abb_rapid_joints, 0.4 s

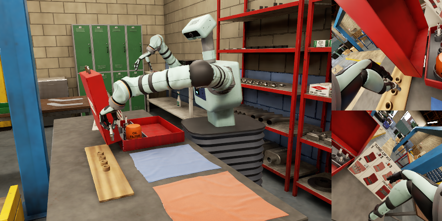R joints 4 86 54 117 -134 129 159, 348 -439 336, 0 0 -100, 100 0 0, 81, tips 13 -10 103, 18 89 104, 3 90 105. L joints 89 79 -84 98 117 -46 25, 562 245 148, -9 -22 -97, -91 41 0, 4, tips 13 -30 104, 18 -45 105, 4 -47 105. Torso joints 231. Base. Camera 518 1314 448, -17 -96 -22, -98 18 -3
T_ROB_R: MoveAbsJ [3.6,85.6,54.0,117.0,-134.1,128.9,158.5], vmax, fine, tool0;
T_ROB_R: g_MoveTo 80.6;
T_ROB_R: Set_thumb [12.6,-10.3,103.3];
T_ROB_R: Set_index [17.8,89.0,104.3];
T_ROB_R: Set_middle [3.4,89.5,105.3];
T_ROB_L: MoveAbsJ [88.6,79.4,-83.9,97.5,116.9,-45.6,25.0], vmax, fine, tool0;
T_ROB_L: g_MoveTo 3.6;
T_ROB_L: Set_thumb [12.8,-30.1,104.2];
T_ROB_L: Set_index [17.8,-45.4,104.8];
T_ROB_L: Set_middle [3.7,-47.1,105.1];
Set_torso [230.7];
Set_base [0.0,0.0,0.0];

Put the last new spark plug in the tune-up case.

T_ROB_R: MoveAbsJ [3.7,85.6,53.9,117.0,-134.1,128.8,158.5], vmax, fine, tool0;
T_ROB_L: MoveAbsJ [93.5,86.1,-84.3,114.8,109.1,-47.2,41.4], vmax, fine, tool0;
T_ROB_L: g_MoveTo 0.0;
T_ROB_L: Set_thumb [12.9,-40.1,100.2];
T_ROB_L: Set_index [16.8,-39.4,102.8];
T_ROB_L: Set_middle [4.1,-43.2,103.3];
